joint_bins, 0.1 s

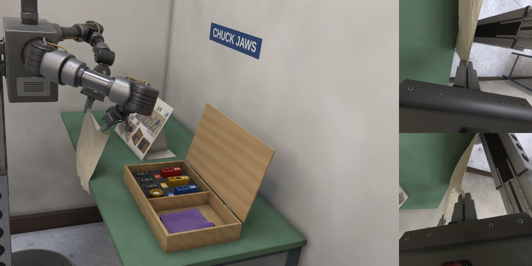R joints 76 41 -95 123 -56 13 45, 330 -113 216, -38 53 -76, -81 -59 0, 2. L joints 91 37 -114 128 -58 11 -89, 310 179 200, -39 -23 -89, -92 1 40, 2. Torso joints 921. Base. Camera -77 -1770 880, 44 83 -35, 90 -43 12

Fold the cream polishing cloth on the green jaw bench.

128 127 128 122 128 128 126 0 127 127 128 123 128 126 123 1 128 128 128 128
